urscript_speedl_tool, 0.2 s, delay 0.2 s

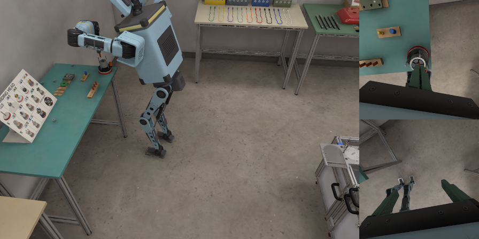R -423 1115 2234, 0 100 -1, 34 1 94, 110. L -651 1114 1929, 0 100 -1, 46 1 89, 2. Base. Camera 2107, -1 70 72, 100 2 0

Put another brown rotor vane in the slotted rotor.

speedl(in_tool([0.000, 0.000, 0.000, 0.00, 0.00, 0.00]), a=5) # right
rq_move(0) # right
speedl(in_tool([0.000, 0.001, 0.025, 0.00, 0.00, 0.00]), a=5) # left
rq_move(255) # left
set_base([0.000, 0.000, 0.00])
